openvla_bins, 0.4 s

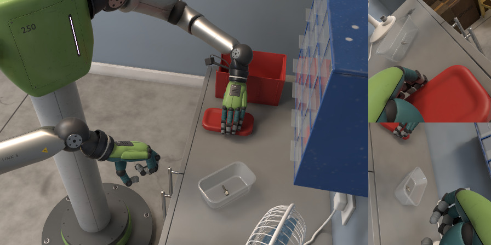R -95 138 942, 31 85 44, 84 -46 30, 12, tips 17 28 107, 18 66 108, 6 44 74, -10 40 66, -21 39 59. L 146 -8 1314, -1 74 67, 22 -66 72, 94, tips 15 8 124, 21 -102 125, 4 -101 125, -12 -101 122, -28 -95 107. Camera 1781, 0 -70 -72

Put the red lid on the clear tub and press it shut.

128 128 128 128 128 128 32 128 128 128 128 128 128 128 128 128 128 128 128 128 128 128 128 123 123 128 128 128 211 128 128 128 128 128 128 128 128 128 128 128 128 128 128 128
